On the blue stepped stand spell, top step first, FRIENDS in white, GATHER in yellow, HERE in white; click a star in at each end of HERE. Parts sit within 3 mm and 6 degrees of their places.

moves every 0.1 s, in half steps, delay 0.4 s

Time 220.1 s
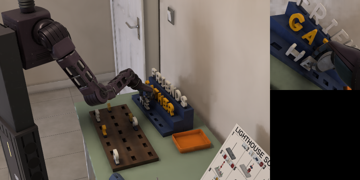C529 R503742663505600502592495538009t513528604i520550605m505550604r492536547l482535542e448692593

Rt500495500i499505500m500504501r500499503l500498505
Rt500499500r500498505
Rm501500500r500499503
Rr500500503
Rr500500503l500500501
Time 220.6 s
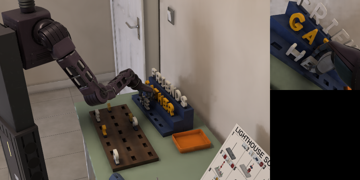C529 R503742663504600502592495538025t513520605i520558605m505558605r492535549l482534544e447692593

Rr500500502l500500501
Rr500500502l500500501
Rr500500501l501500502
hold
R497494501
R498482499
R499470497
R496460492
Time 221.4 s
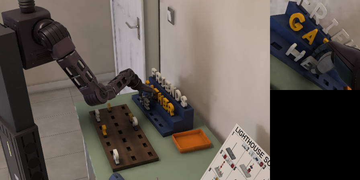C529 R503742663505600502592495538026t513520605i520559605m506558605r492534555l482533549e447692593

R491460481
R487464462
R481474446
R474486431500502500500e490494426
R468496421
